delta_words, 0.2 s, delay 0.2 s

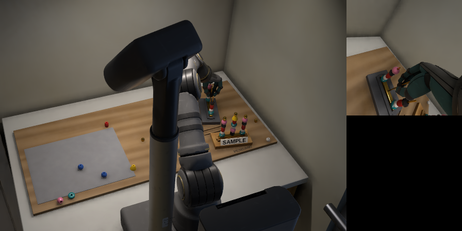R 190 1053 1302, 1 100 0, 87 -1 49, 10, tips 14 28 104, 20 50 105, 6 52 105. Base. Camera 1160, 3 67 74, 100 -5 0

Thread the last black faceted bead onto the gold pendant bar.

R left 1 down 21 tipaway 0 close 10t501511496i499495498m500493497 B500500500
